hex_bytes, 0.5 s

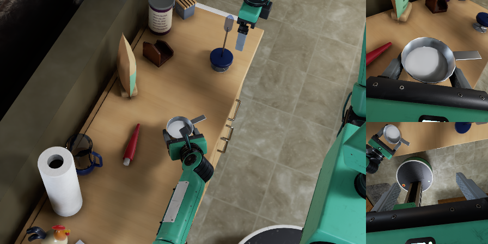R 250 1091 958, 0 100 0, 37 0 93, 110. L 93 1465 857, -23 47 85, 96 0 26, 79. Camera 1542, 6 85 52, 100 -7 0

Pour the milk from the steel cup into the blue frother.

800800800800800800000A586696E2B5B7F36355F4
